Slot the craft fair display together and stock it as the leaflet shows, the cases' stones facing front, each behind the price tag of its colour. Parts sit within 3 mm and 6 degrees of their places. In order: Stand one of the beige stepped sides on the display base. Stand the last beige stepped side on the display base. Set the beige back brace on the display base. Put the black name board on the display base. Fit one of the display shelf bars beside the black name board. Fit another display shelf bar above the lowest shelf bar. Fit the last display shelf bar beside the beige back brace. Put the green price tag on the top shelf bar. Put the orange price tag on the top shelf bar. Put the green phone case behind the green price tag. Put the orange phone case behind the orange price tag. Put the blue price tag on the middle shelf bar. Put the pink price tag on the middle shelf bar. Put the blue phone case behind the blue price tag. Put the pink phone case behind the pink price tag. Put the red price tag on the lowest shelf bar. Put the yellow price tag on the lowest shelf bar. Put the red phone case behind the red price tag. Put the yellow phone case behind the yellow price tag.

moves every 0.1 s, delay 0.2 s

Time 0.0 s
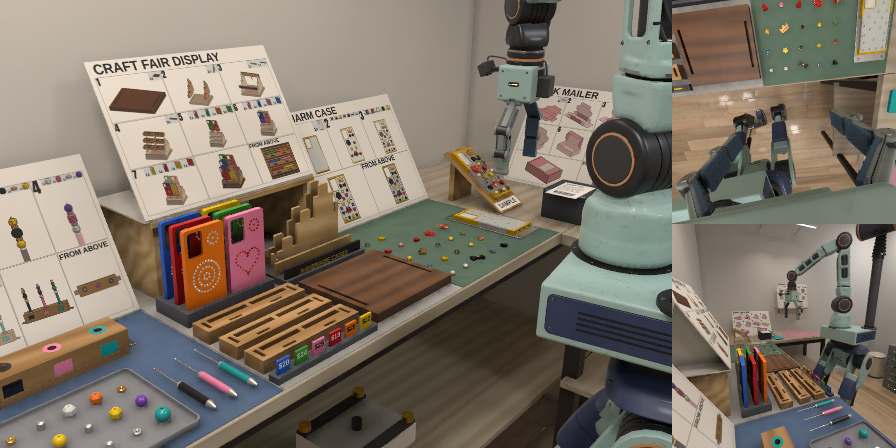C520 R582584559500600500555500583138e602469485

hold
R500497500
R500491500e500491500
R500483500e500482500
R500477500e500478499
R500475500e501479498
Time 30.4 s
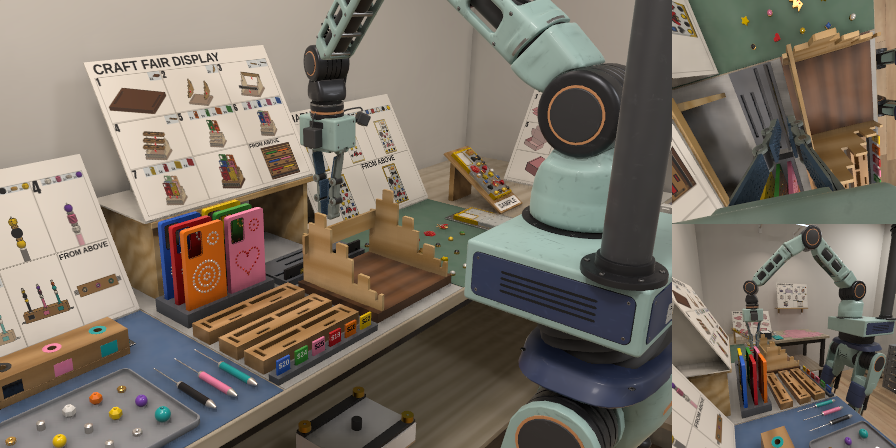C520 R495613576502600500574499433014e528488516

R497532502
R499521501
R500511500
R500506500
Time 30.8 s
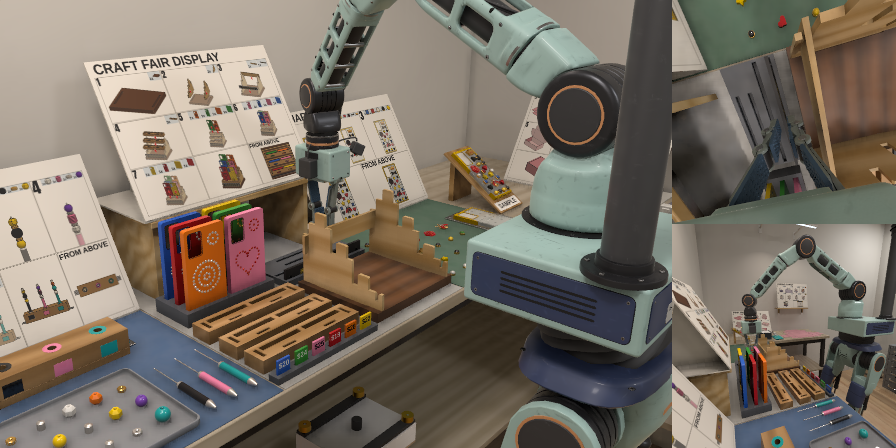C520 R494626577501600501574499433014e525495520

R500503500
hold
hold
R500503500
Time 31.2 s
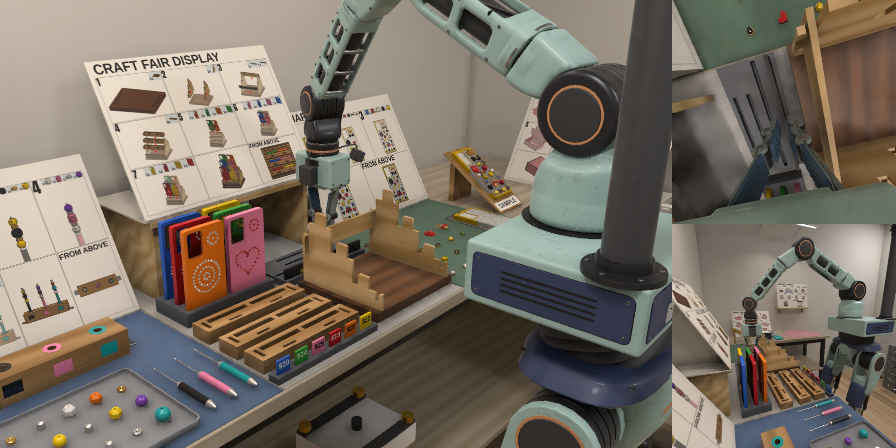C520 R494628577501600501574500433014e524497521

R500506500
R500508500
R499509500
R500510499
R500510499
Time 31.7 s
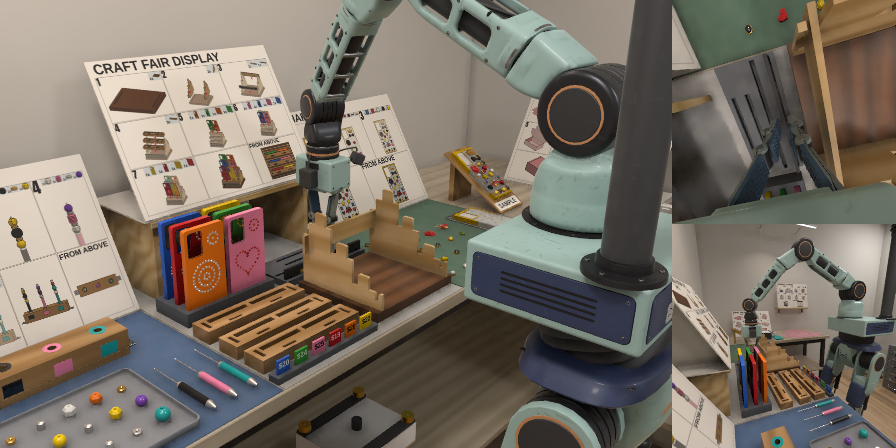C520 R494630577501600501574500433014e524498522

R500507500
R500504501
hold
hold
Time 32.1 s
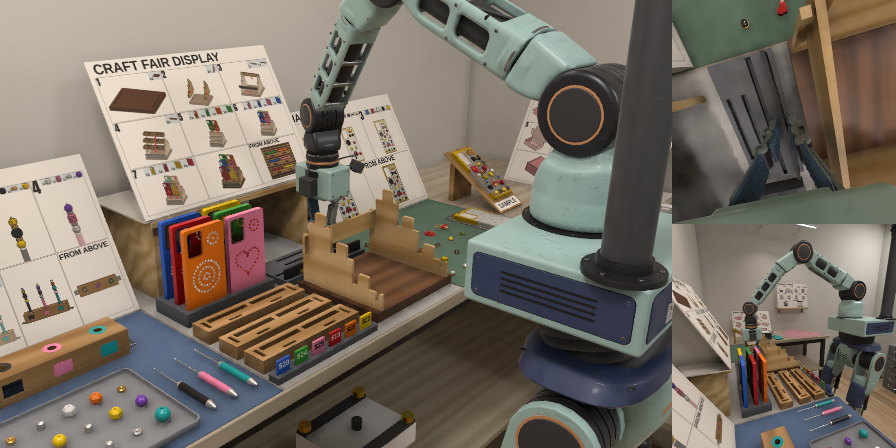C520 R494634577501600501574500433014e523501523

R500500499500500500486
hold
R500500500
hold
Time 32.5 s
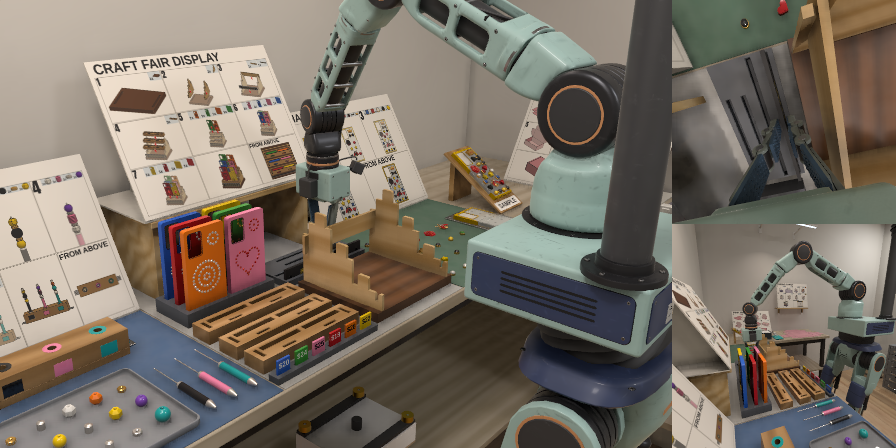C520 R494634577501600501574500433008e523501523

R500499500
R500491500
R501480500e507486496
R502466498e510477492
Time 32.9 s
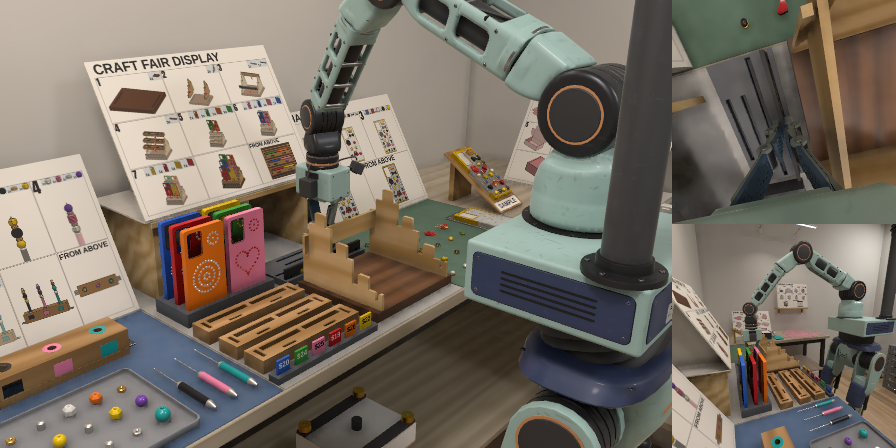C520 R494634577501600501574500433005e523500522

R505457496
R507451493
R510449491
R513450488
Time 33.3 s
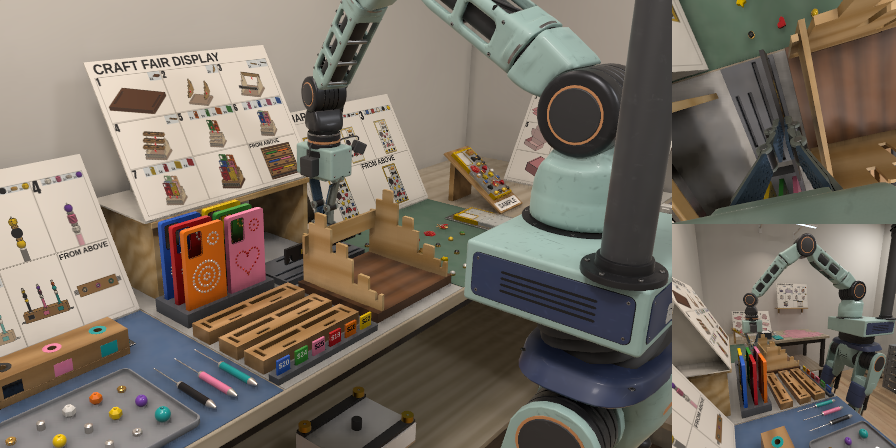C520 R495621576500600501574501433005e527491519

R515452486
R518459483
R522468481
R526483478
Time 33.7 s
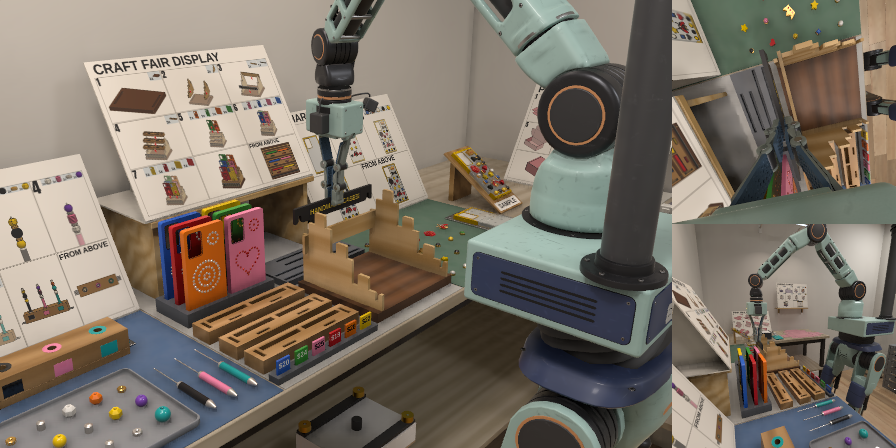C520 R501597570500600502574501433005e537473507

R529497475
R531511473
R532520472
R532527472
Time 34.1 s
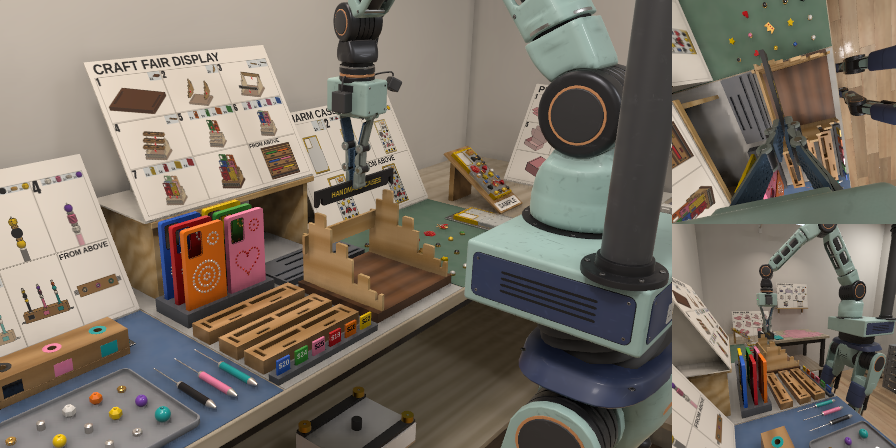C520 R513592560500600501574501433005e545465499

R531532473
R529535476
R526535479
R522534482
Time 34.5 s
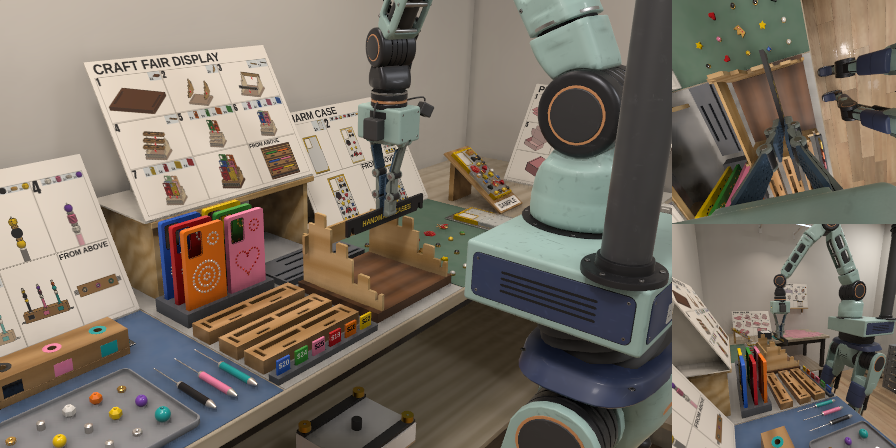C520 R525602549500600501574500433005e548464499

R516530487
R509522493
R503514498
R500507499
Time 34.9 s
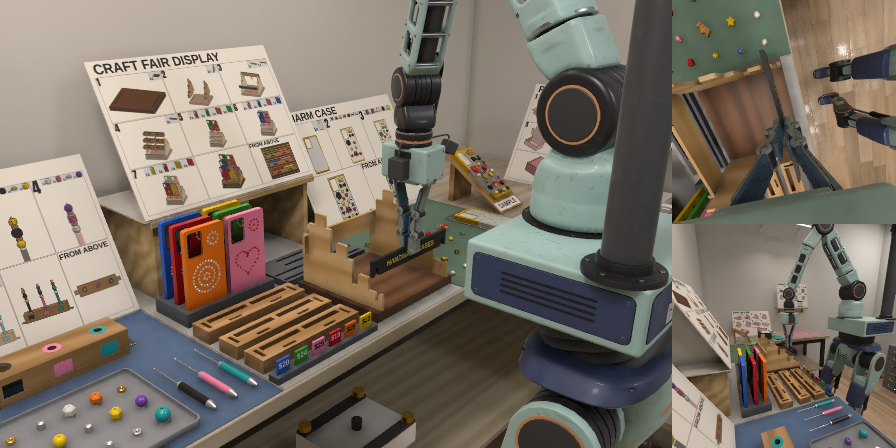C520 R534617542501600501574500433005e546467506

R500504500
R500502500
hold
hold
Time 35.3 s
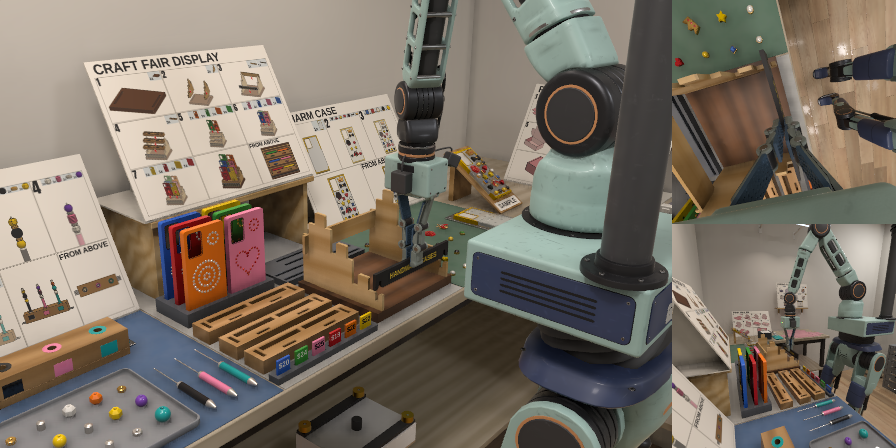C520 R535621541501600501574500433005e545470509

R500500500
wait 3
R499501499
R499503499499500499500
R499506499
R500509500
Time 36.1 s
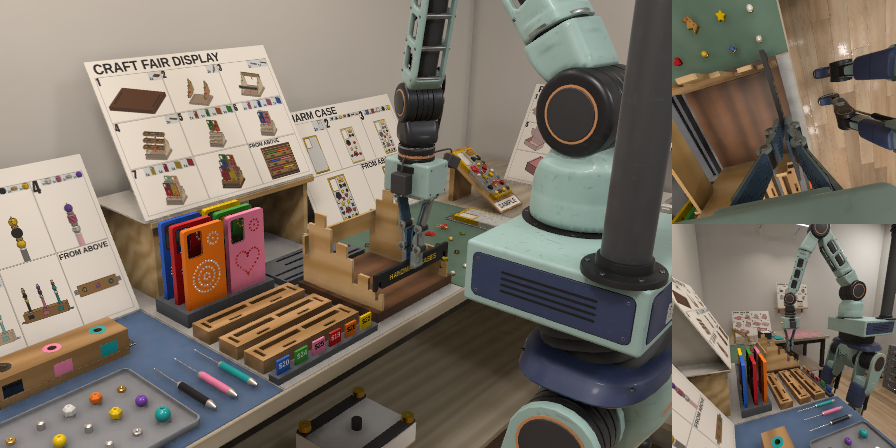C520 R535622541501600500574499433005e544470509

R500510500
R500510500
R500510500
R500510500
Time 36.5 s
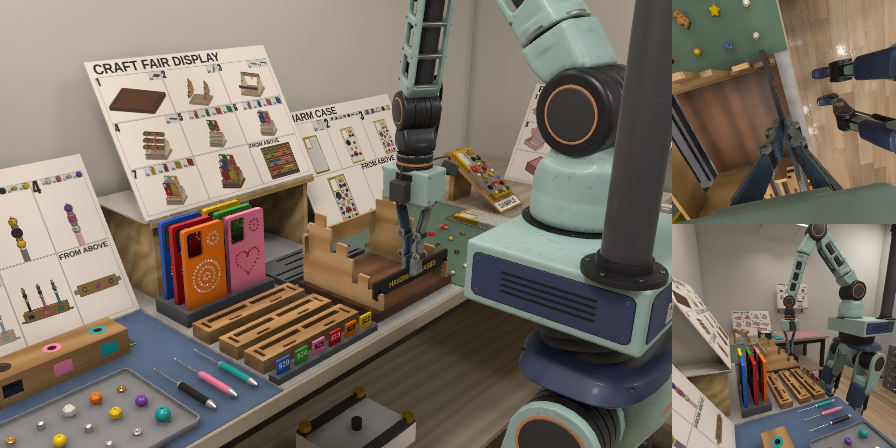C520 R535626541502600500574499433005e543473512

R500510500
R500509500
R500505500
hold
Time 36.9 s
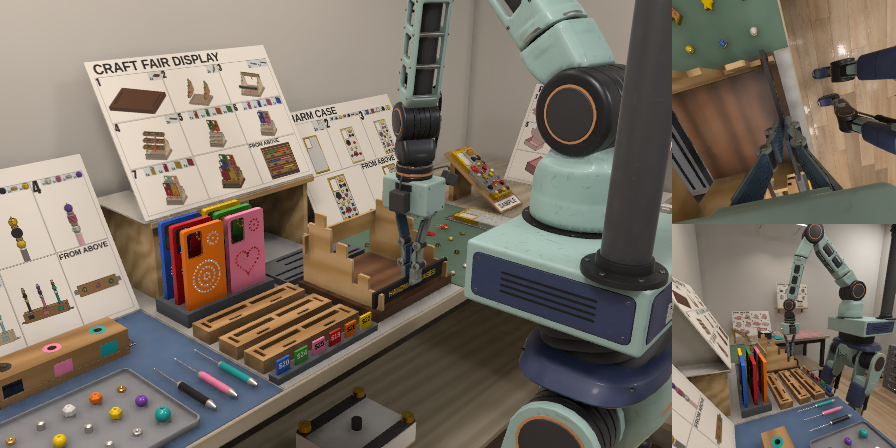C520 R535631541502600500574499433005e542476516

hold
R500502500500500500514
R500502500500500500508
hold
hold
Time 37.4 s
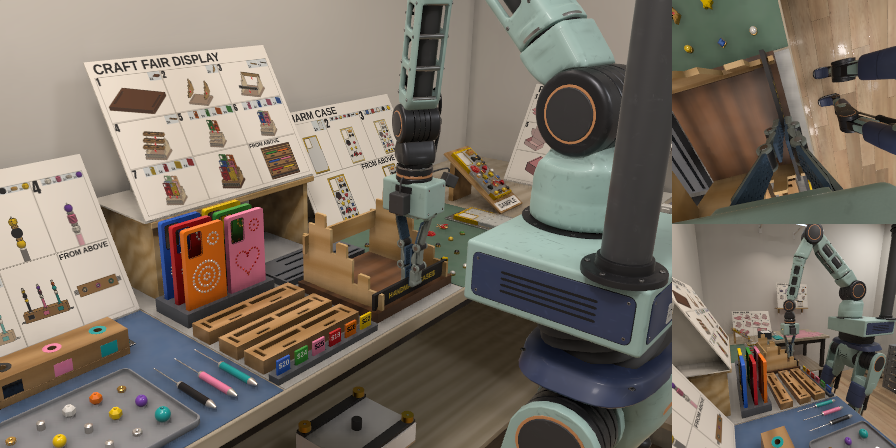C520 R535631541501600500574499433009e542477516

R500492499
R500479500
R496473495
R488477487
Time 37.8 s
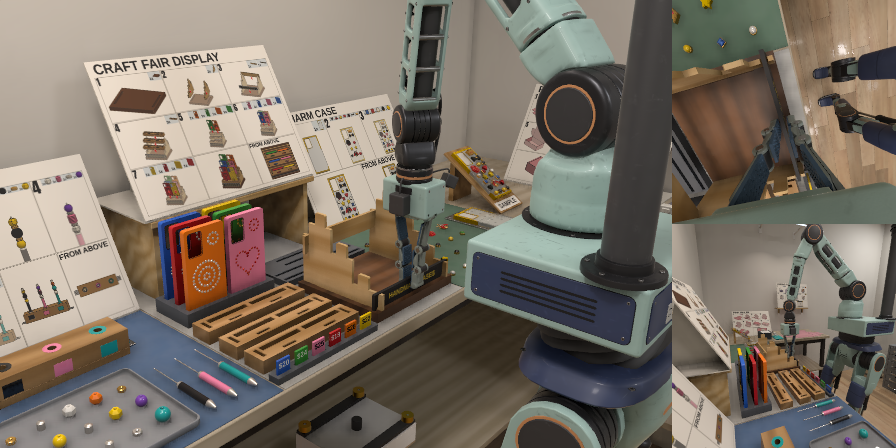C520 R535629541501600500574499433014e543474513

R479483478
R475488473
R470491470
R468495468
